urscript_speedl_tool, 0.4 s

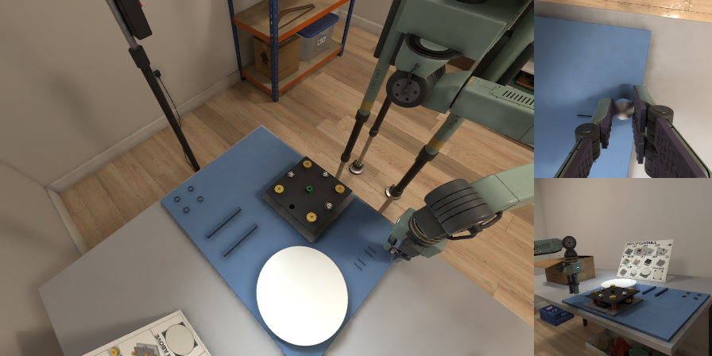R 287 617 167, 0 100 0, 77 0 -64, 18. Base. Camera 666, -4 85 52, 100 4 0

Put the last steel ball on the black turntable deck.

speedl(in_tool([-0.040, -0.159, -0.146, 0.00, 0.00, 0.00]), a=5)
rq_move(234)
set_base([0.000, 0.000, 0.000])
